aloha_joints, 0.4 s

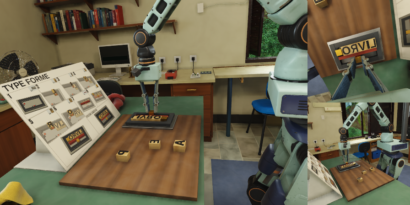R joints -20 40 -14 99 13 43 80, 537 80 947, 0 0 -100, 99 15 0, 21. Torso joints 431. Base. Camera 188 792 1241, 40 -85 -33, -91 -40 -9
[-0.346, 0.696, -0.252, 1.727, 0.230, 0.748, 1.399, 0.15, 0.431, 0.000, 0.000, 0.000]

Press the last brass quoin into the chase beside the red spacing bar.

[-0.345, 0.700, -0.249, 1.732, 0.232, 0.738, 1.397, 0.09, 0.431, 0.000, 0.000, 0.000]
